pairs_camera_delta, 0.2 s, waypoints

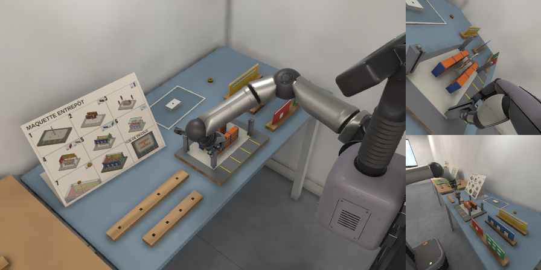R 39 59 1346, 1 73 68, 66 -52 54, 5, tips 13 27 105, 13 50 106, 5 38 53, -9 36 47. Base. Camera 1809, -1 -72 -69

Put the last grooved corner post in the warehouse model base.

position x=+0 y=+3 z=+2 grip=-5 thumb thumb_x=+2 thumb_y=+12 thumb_z=-3 index index_x=+1 index_y=-10 index_z=-4 middle middle_x=+0 middle_y=-1 middle_z=+1 ring ring_x=+0 ring_y=+0 ring_z=+0 | base forward=+0 left=+0 turn_left=+0.0
